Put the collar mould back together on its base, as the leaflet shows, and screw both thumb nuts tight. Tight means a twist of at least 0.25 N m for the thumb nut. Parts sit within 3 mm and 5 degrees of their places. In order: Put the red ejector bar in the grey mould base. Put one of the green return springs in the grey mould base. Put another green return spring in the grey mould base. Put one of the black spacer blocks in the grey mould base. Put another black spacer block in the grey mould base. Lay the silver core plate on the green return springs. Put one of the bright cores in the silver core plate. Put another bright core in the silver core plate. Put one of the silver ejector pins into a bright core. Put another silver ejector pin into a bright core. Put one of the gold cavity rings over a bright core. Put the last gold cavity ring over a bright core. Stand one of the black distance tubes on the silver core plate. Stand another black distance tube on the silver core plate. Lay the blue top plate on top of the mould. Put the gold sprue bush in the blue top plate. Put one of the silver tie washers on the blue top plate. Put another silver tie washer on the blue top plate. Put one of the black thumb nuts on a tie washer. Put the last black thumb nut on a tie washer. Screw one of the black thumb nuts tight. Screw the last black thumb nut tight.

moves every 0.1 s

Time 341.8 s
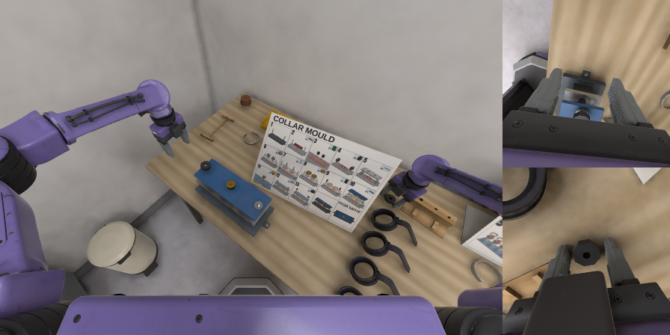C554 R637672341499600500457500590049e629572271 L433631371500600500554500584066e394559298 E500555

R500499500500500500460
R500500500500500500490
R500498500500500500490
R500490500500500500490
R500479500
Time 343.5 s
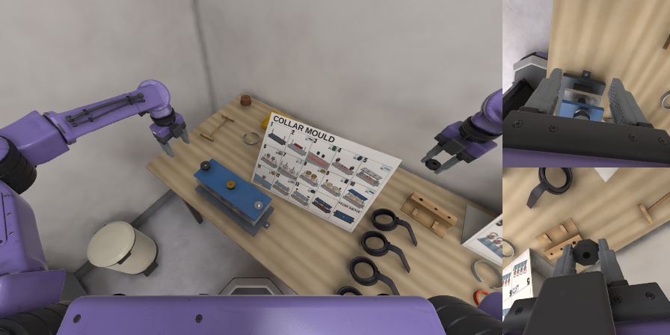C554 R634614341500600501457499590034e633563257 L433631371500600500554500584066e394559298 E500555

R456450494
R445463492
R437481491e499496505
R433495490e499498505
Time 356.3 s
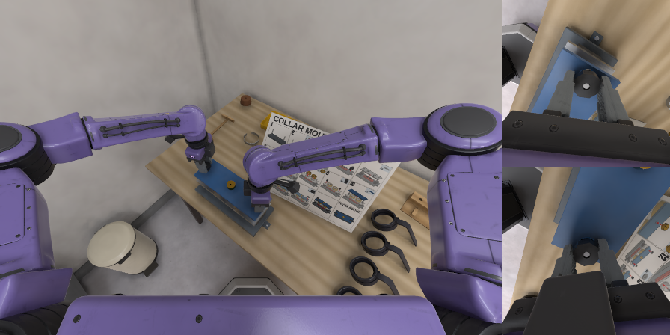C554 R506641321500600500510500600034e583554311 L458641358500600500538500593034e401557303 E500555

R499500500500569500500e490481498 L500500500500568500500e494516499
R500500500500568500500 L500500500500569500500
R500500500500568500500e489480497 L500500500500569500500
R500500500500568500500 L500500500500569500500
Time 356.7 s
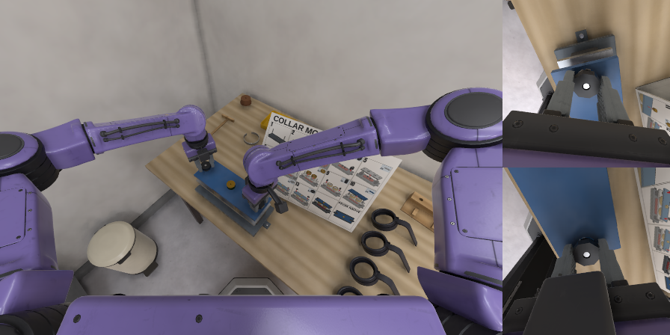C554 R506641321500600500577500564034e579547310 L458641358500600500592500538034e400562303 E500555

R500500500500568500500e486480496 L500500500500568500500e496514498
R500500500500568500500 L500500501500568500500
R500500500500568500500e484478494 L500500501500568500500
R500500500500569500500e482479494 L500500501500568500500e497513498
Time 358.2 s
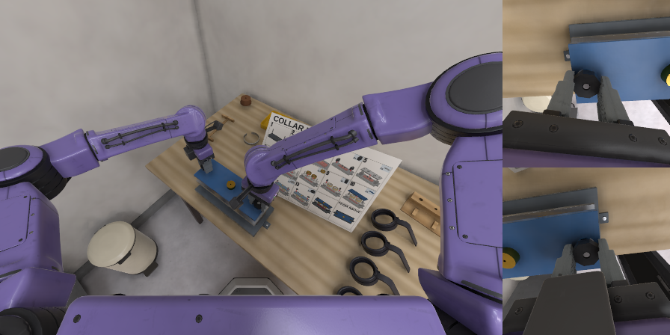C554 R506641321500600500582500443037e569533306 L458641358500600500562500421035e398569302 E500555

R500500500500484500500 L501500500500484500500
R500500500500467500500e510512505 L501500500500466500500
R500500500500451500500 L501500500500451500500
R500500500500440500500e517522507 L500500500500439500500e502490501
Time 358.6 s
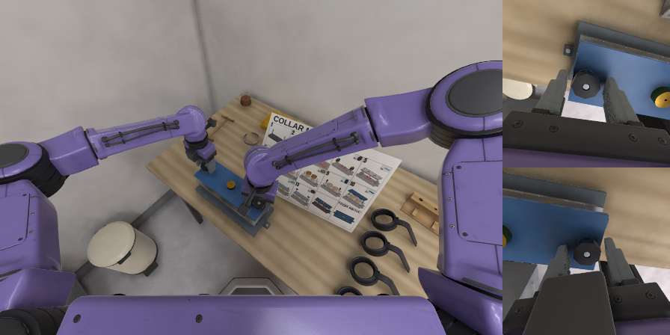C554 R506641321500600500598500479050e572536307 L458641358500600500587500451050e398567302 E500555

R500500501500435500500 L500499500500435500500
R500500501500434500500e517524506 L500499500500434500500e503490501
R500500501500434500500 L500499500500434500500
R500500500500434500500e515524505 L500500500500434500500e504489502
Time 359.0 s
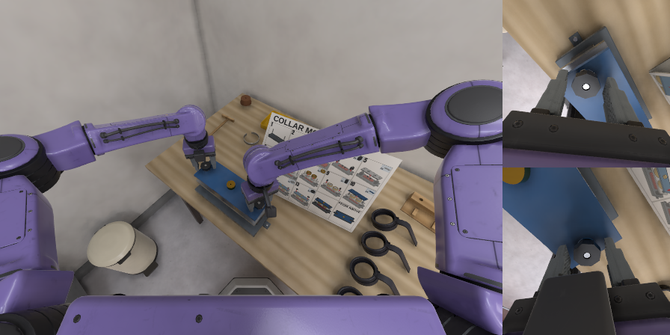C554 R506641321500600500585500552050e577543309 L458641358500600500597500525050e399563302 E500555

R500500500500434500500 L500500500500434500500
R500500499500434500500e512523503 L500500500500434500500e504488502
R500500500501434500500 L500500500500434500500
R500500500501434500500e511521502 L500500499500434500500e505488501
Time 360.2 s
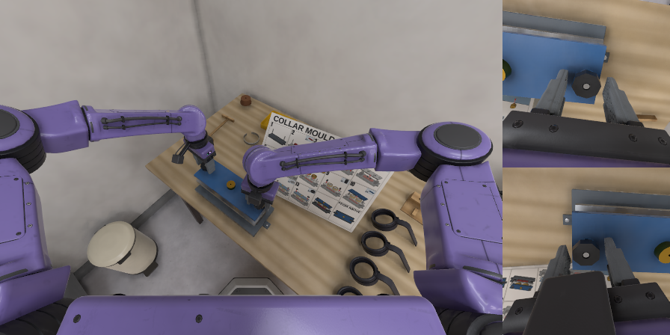C554 R506641321500600500405500531050e586563311 L458641358500600500418500557050e405549304 E500555

R500500500500437500500 L500500500500437500500
R501500500500455500500 L500500500500455500500
R500500500500479500460 L500499500500479500460
R500500500501514500460e501498500 L500500500500514500460
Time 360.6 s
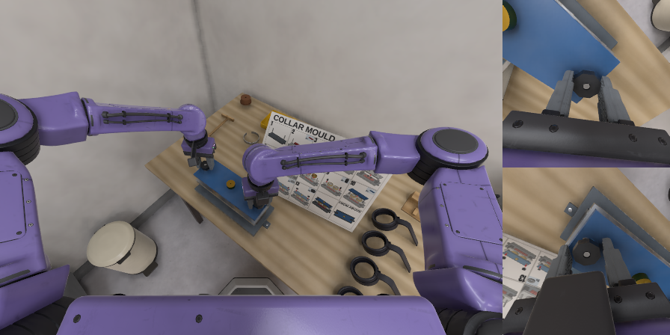C554 R506640321500600499401500484035e587566311 L458640358500600500401500514035e409544303 E500555

R500500500501542500460 L500500500500541500464e490513501
R500500500500560500490 L500500499499560500500
R500500500500567500490e495484501 L500500499500567500500
R500500500500568500490 L500500499500569500500e488519499
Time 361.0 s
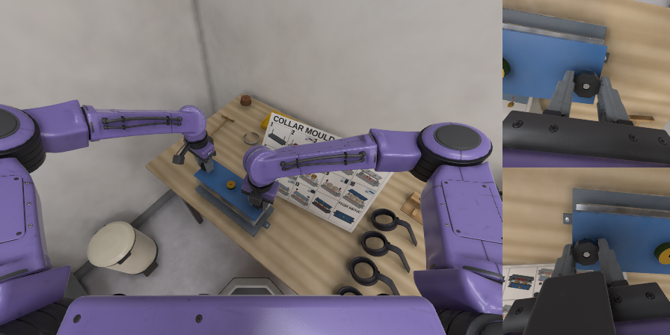C554 R506641321500600500412500547034e586564311 L458641358500600500429500570034e406549304 E500555

R500500500501568500500 L500500500500569500500
R499500500500568500500e494481500 L500500500499569500500
R499500500500569500500 L500500500500569500500
R499500500500569500500e491481500 L500500500500568500500e493517499
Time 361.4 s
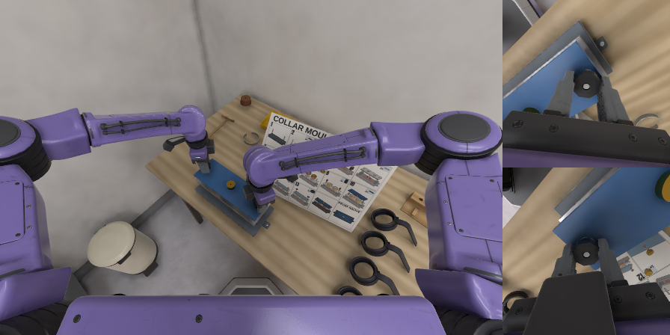C554 R506641321500600500470500596034e584557311 L458641358500600500500500600034e402554303 E500555

R499500500500569500500 L500500500500568500500
R499500500500568500500e491481499 L500500500500568500500
R499500500500568500500 L500500500500568500500e495515499
R499500500500568500500 L500500500500568500500
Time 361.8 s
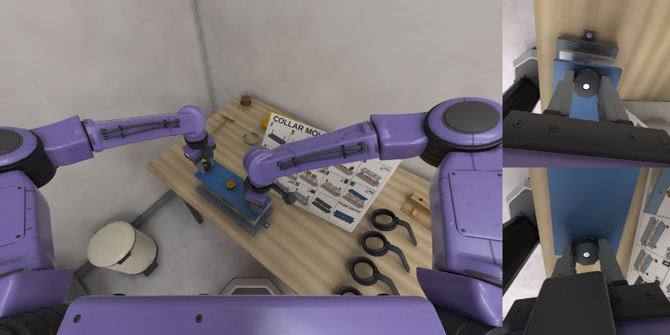C554 R506641321500600500547500589034e581551311 L458641358500600500570500571034e400559303 E500555

R499500500500568500500e487479497 L500500500500568500500e496515499
R499500500500568500500 L500500500500569500500
R499500501500569500500e486479496 L500500500500569500500e497514499
R500500501500569500500 L500500500500569500500
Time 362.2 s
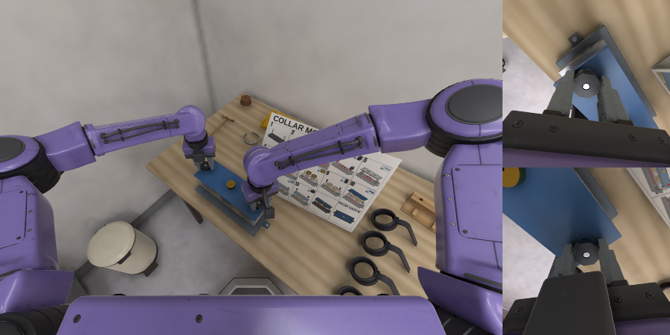C554 R506641321500600500595500530034e577543309 L458641358500600500600500500034e399564303 E500555

R500500501500569500500e484479495 L500500501500568500500e497514499
R500500501500568500500 L500500501500568500500
R500500501500565500500e482480494 L500500501500565500500
R500500501500546500500 L500500501500547500500
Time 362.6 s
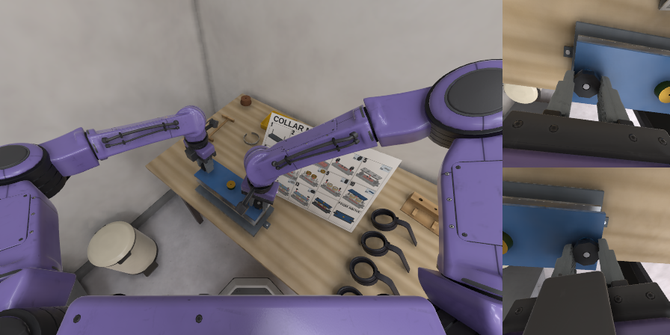C554 R506642321500600500593500463034e571536307 L458641358500600500578500437034e398568302 E500555

R500500501500525500500
hold
R500500501500502500500
hold
hold
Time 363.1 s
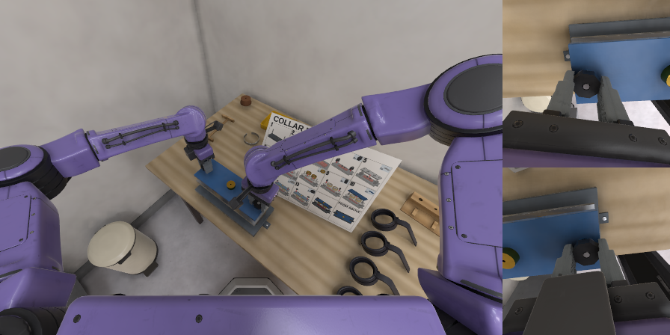C554 R506642321500600500582500443034e569534307 L458641358500600500562500422034e398569302 E500555

R500500501500493500516 L501500500500493500516
R500500501500484500500 L501500500500484500500
R500500500500466500500e511513504 L501500500500467500500e501497500
R500500499500451500500 L500500500500451500500
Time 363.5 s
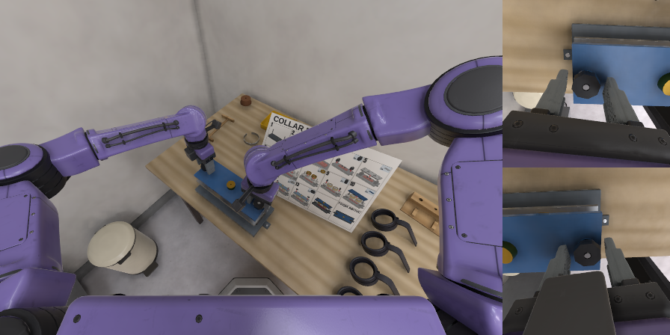C554 R506642321500600500590500456050e571535307 L458641358500600500573500432050e398568302 E500555

R501500499500439500500e518523507 L500500500500440500500
R501500500500435500500 L500499500500435500500e502489501
R501500500500434500500 L500500499500434500500
R500500500500434500500e514523505 L500500500500434501500
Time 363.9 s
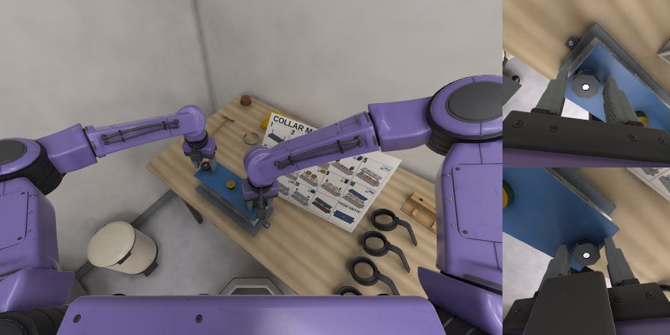C554 R506641321500600500599500517050e576542309 L458641358500600500599500487050e399565302 E500555

R499500500500434500500 L500500500500434501500
R499500500500434500500e512523504 L500500500500434500500e504489502
R500500500500434500500 L500500499500434500500
R500500500500434500500e512521502 L500500499500434500500
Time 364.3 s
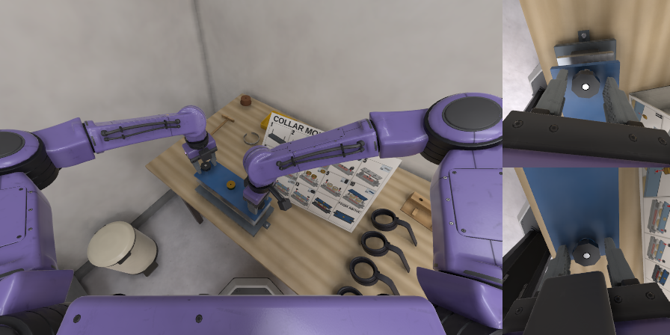C554 R506641321500600500552500586050e580550310 L458641358500600500575500566050e400561303 E500555

R500500500500434500500 L500500500500434500500
R500500500501434500500e509521501 L500499500500434500500e505487501
R500500500501434500500 L500499500500434500500
R500501499500434500500e508521501 L500499500500434500500
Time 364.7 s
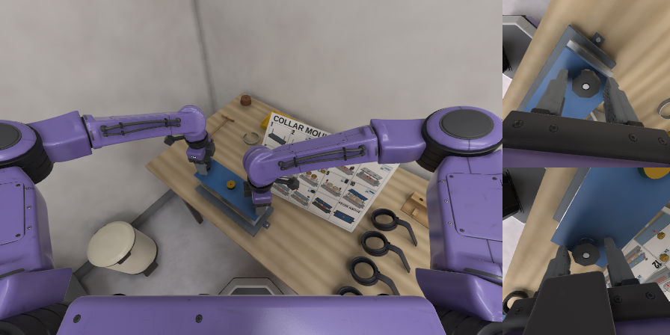C554 R506641321500600500479500598050e584556311 L458641358500600500509500600050e402556303 E500555

R500500500500434500500 L500500500500434500500e507486501
R500500500500434500500 L500500500500434500500
R500500500500434500500e505518500 L500500500500434500500
R500500500500434500500 L500499500500434500500e509484500
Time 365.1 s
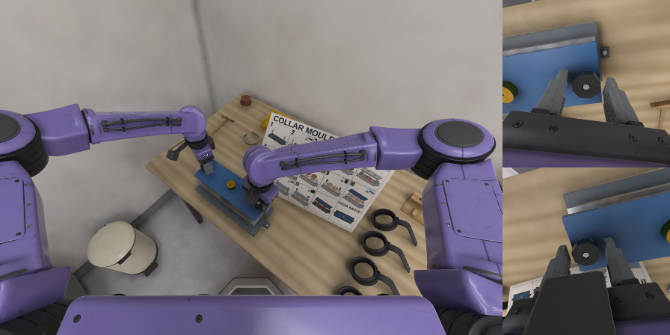C554 R506641321500600500417500556050e586562311 L458641358500600500438500578050e405551304 E500555

R500500499500434500500 L500499499500434500500
R500501500501438500500 L500500500500437500500
R500500500500455500500 L500499500500455499500e507489500
R500500500500479500460 L500500500500479499460
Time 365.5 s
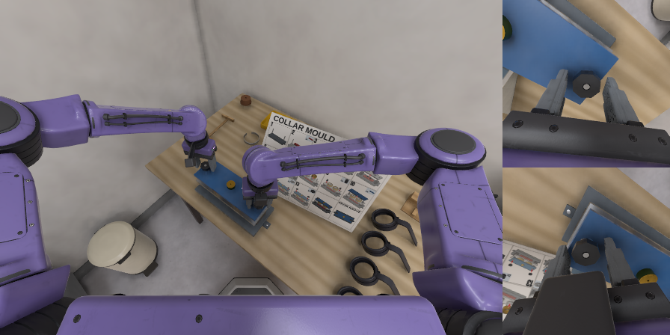C554 R506641321500600500401500489050e587567311 L458641358500600500402500519050e408545304 E500555

R500500500500514500460e501500500 L500500500500514500460
R500500500500542500465 L500500500500541500460
R500500500500560501500 L500500500500560500490e489518500
R500500500500567500500 L500500500500567500490
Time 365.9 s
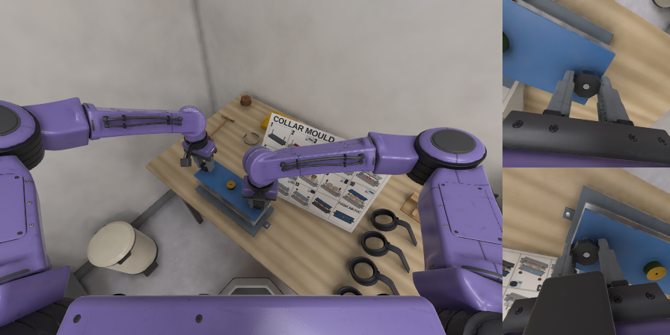C554 R506642321500600500402500519034e586565311 L458641358500600500412500547035e406548304 E500555

R500500500500568500500e494484501 L500500500500569500490
R499500500501568500500 L500500500500569500500e490518499
R499500500501568500500 L500500500500568500500
R499500500500568500500e492482500 L500500500500568500500
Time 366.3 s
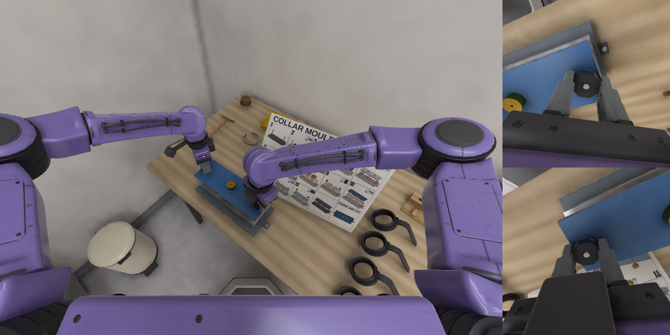C554 R506642321500600500443500582034e585560311 L458641358500600500471500596034e403554303 E500555

R499500500500569500500 L500500500500568500500
R499500500500569500500e491480499 L500500500500568500500e493516499
R499500500501569500500 L500500500500568500500
R499500500500568500500e489482499 L500500500500568500500
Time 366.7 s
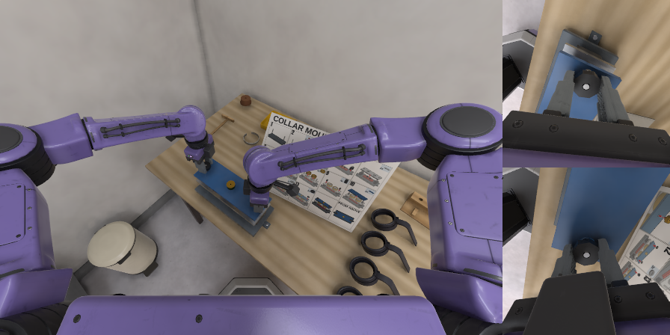C554 R506642321500600500519500598034e582553311 L458641358500600500547500588034e401559303 E500555

R499500500500568500500 L500500500500569500500e496514499
R499500500500568500500 L500500500500569500500
R499500501500568500500e486479497 L500500500500568500500e496515498
R499500501500568499500 L500500500500568500500
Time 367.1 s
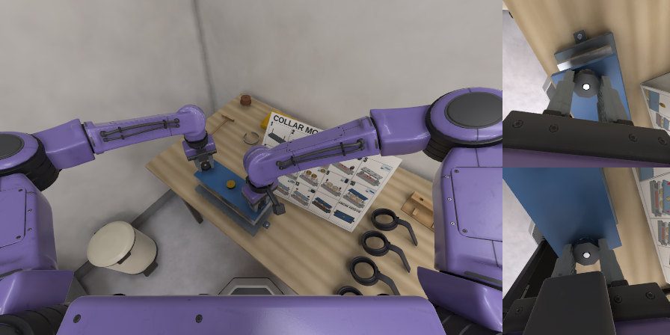C554 R506641321500600500582500557034e578545310 L458641358500600500596501529034e399563303 E500555

R500500501500569500500e484478496 L500500500500568500500
R500500501500569500500 L500500500500569500500
R500500501500569499500e483479494 L500500500500568500500e497514498
R500500501500565499500 L500500500500565500500
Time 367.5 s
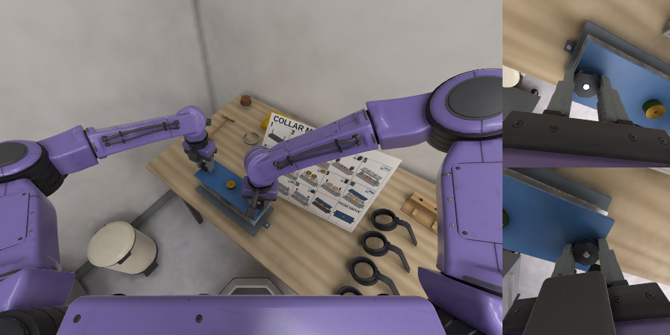C554 R506642321500600500598500481034e573538308 L458641358500600500588501453034e398567302 E500555

R500500501500546499500 L500500500500546500500
R500500501500525499500 L500500500500526500500
hold
hold
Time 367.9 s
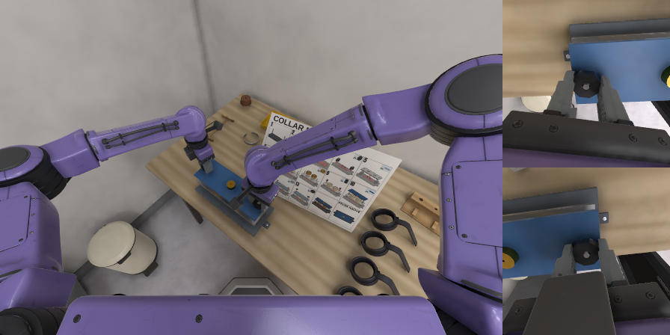C554 R506642321500600500583500444034e570534307 L458641358500600500562501422034e398569302 E500555

hold
hold
R500500501500493500516 L500500500500493500516
R500500501500484500500e506508503 L500500500500484500500
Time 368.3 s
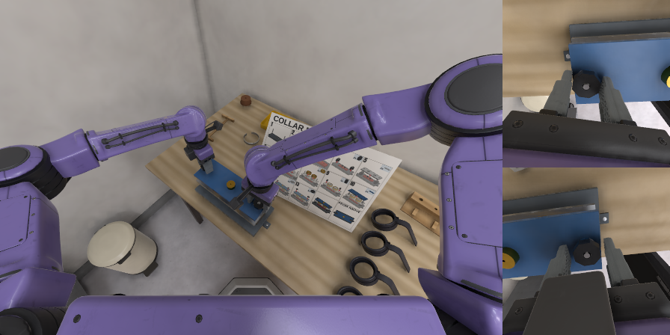C554 R506642321500600500584500446050e570534307 L458641358500600500564500423051e398569302 E500555

R500500500500466499500 L500500500500466500500
R500500499500451499500e515519507 L501500500500451500500e502494501
R501500499500439499500 L500500500500440500500
R501500500500435500500e518524507 L500500500500435500500
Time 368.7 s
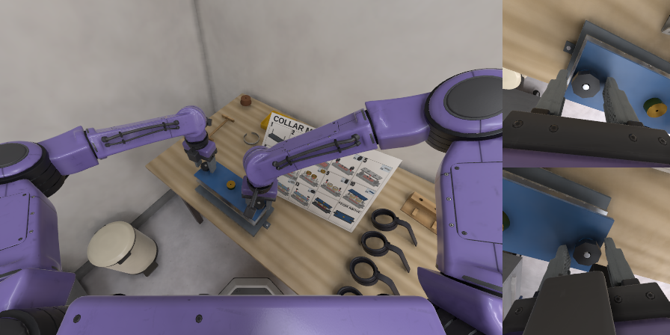C554 R506642321501600500600499498050e574539308 L458641358500600500595500468050e398567302 E500555

R500500500500434500500 L500500500500434500500
R500500500500434500500e515523505 L500500500500434500500e504489501
R500500500500434500500 L500499500500434500500
R500500500500434500500e513523503 L500500500500434500500e504490502
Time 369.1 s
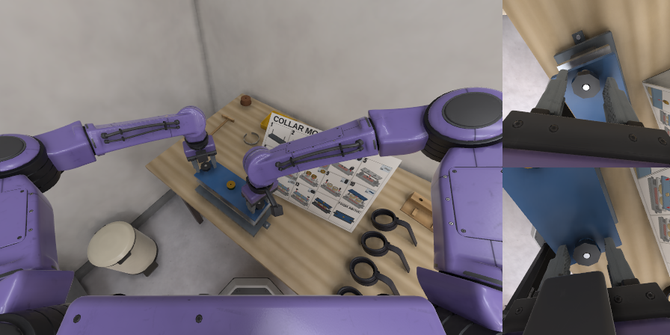C554 R506642321500600501574500567050e579547310 L458642358500600500591500542050e399563303 E500555

R500500500500434500500 L500500500500434500500
R500500500500434500500e511522502 L500500500500434500500e505488502
R500500500500434500500 L500499500500434500500
R500500500500434500500e509521501 L500499499500434500500e506486502
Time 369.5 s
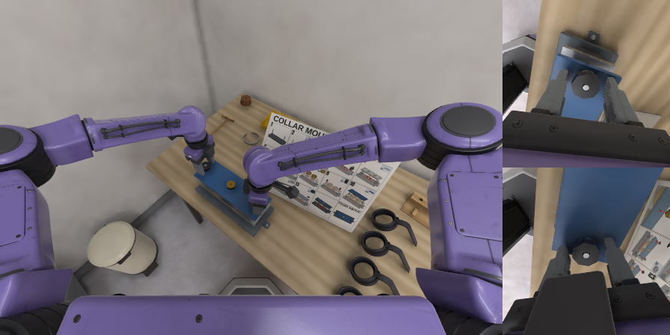C554 R506642321500600500507500600050e582553311 L458641358500600500537500593050e401559303 E500555

R500500500500434500500 L501499499500434500500
R500500500500434500500e508520500 L500500500500434500500e507487502
R500500500500434500500 L500500500499434500500
R500500499500434500500e507520500 L500500500499434500500e507487501
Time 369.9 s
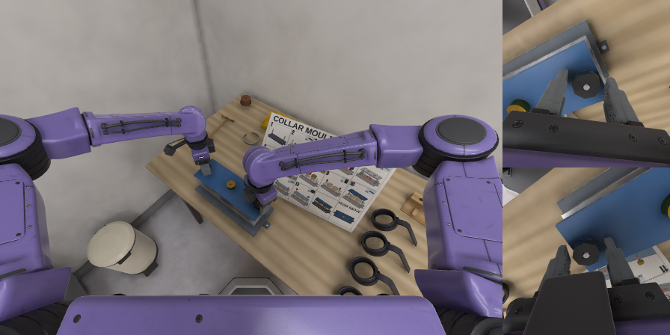C554 R506642321500600500436500577050e585559311 L458641358500600500462500593050e403554303 E500555

R500500500500434500500 L500499500500434500500
R500500500500434500500e506519499 L500500500500434500500e508485500
R500500500501434500500 L500500500500434500500
R500500500500438501500e505517499 L500500500500437500500e510485500
